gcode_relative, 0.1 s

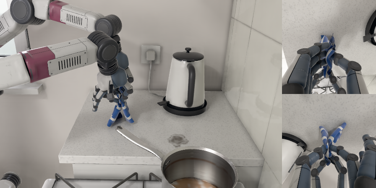R 749 21 1018, 13 43 -89, -98 -7 -18, 3, tips 0 -13 144, 23 85 141, 0 8 145, -23 86 141. L 748 95 1019, 15 0 -99, 99 7 15, 1, tips 0 9 143, 23 -7 145, 0 -10 146, -23 -7 145. Camera 843 -807 1416, -2 91 -41, 100 2 0

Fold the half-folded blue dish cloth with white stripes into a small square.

T1 G91 G1 X6.7 Y0.7 Z5.3 A0.0 B-1.8 C-0.3 S0.0
T2 G91 G1 X6.6 Y0.7 Z5.1 A-0.5 B-1.4 C0.0 S0.5
